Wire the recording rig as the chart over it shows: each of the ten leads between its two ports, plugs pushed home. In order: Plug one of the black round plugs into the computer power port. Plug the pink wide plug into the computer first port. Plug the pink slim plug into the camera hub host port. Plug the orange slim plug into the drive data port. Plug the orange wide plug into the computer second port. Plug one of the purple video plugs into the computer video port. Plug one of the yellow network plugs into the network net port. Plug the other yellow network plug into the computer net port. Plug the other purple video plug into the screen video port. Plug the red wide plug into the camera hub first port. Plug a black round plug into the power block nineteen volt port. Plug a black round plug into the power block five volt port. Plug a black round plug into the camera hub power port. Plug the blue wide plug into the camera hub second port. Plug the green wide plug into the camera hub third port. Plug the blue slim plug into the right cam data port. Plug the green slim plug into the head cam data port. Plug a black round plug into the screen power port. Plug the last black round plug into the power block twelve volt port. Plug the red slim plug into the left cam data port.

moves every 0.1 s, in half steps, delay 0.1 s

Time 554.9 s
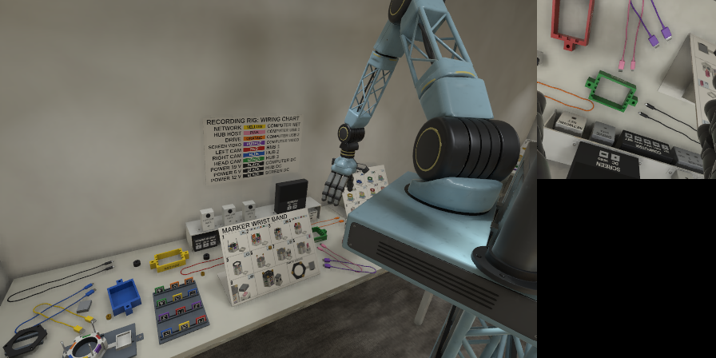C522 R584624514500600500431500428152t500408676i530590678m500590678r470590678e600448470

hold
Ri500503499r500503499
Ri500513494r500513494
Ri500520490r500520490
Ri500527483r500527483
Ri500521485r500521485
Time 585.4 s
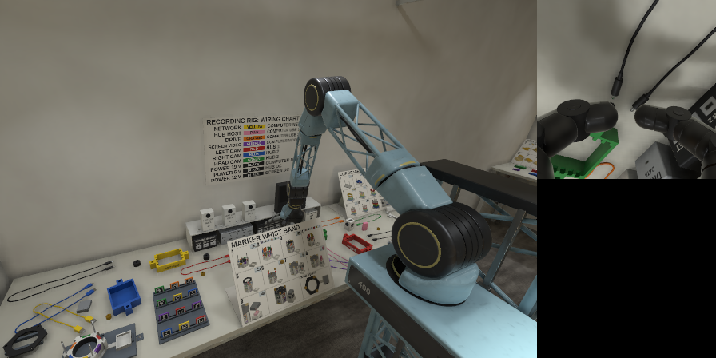C522 R532687525498598521417486555014t500480658i530624657m500518660r470623659e542515461

hold
R498526500
R496552501
R497562503
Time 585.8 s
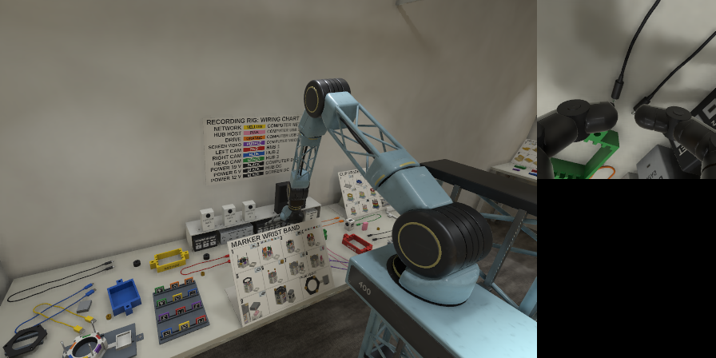C522 R532689525497598521418486555014t500480658i530624657m500518660r470623659e542516462

R497552503
R500542500
R502534498
R502526500
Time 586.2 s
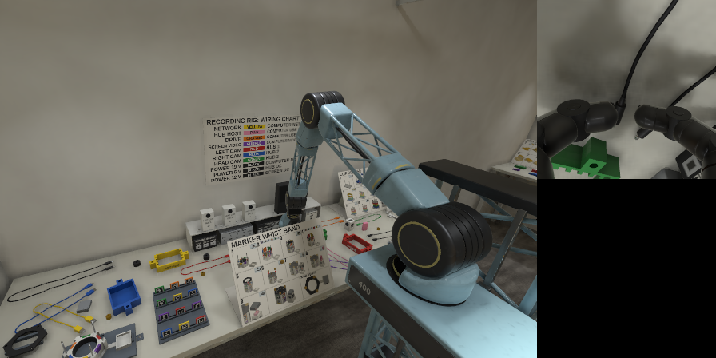C522 R531701525498598521418487555014t500480658i530624657m500518660r470623659e541526467

R500516502
R498514498
R500512498
R500508500
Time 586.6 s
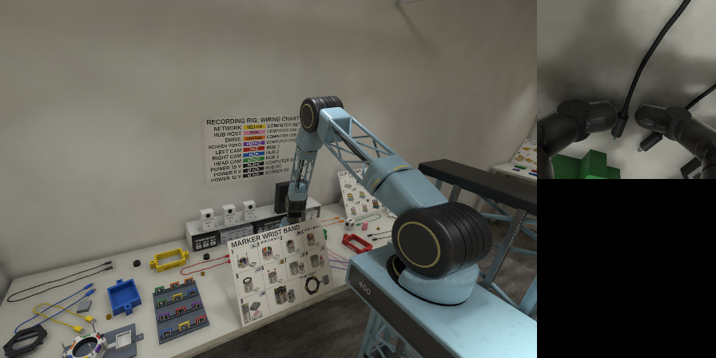C522 R531705525498598521418486555014t500480658i530624657m500518660r470623659e541530468

R500502500
hold
Rt500501501m500498500r500502498
Rt500504501m500495500
Rm500495500
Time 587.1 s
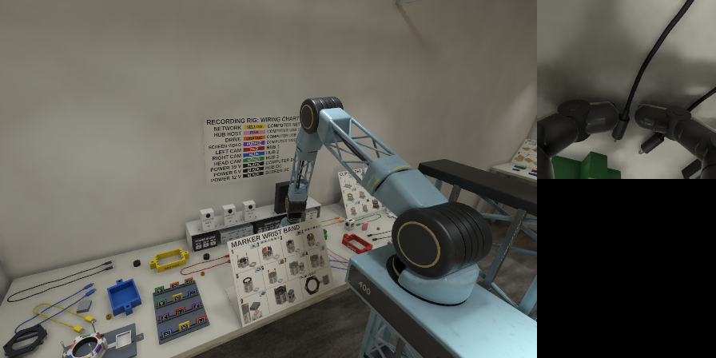C522 R532706526498598521418486555013t500481657i530624657m500517660r470622659e541531469

Rt500504501m500495500
Rt500503501m500495500
Rt500503501m500495500
Rt500499500i500499501m500498499
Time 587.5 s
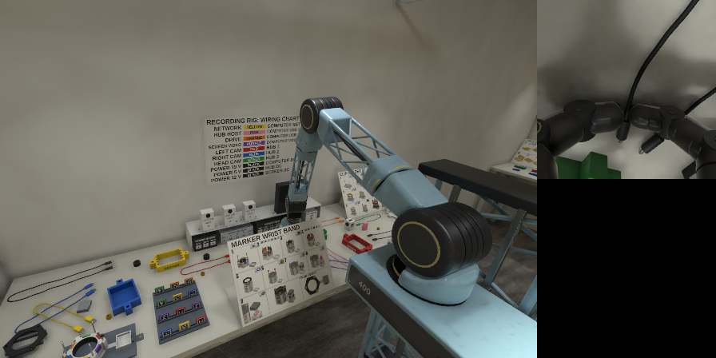C522 R532706525498598521418486555003t500485658i530624657m500512660r470622660e541531469

Rt500502499i500495505m500495497r500499501
Ri500493506m500495497r500495504
R500500500t500503499i500493506r500493505
R500498500i500492506r500493505
